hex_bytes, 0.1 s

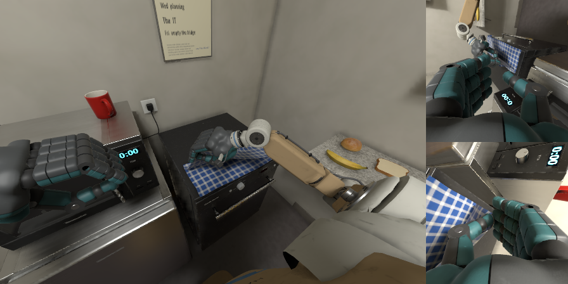R -64 420 444, -78 56 26, -53 -83 18, 0, tips 0 -21 178, 43 0 182, 14 0 182, -14 0 182, -43 0 182. L -235 264 205, 69 52 51, -38 86 -35, 26, tips 0 27 180, 43 -24 183, 14 -24 183, -14 -24 183, -43 -24 183. Head -31 39. Camera 604, 0 63 77, 100 0 0

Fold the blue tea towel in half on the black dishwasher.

80A807810800800800FFF800800800800800800800800800800800800800800800800800800800800800D4D800800800800800800800800800800800800800800800800800
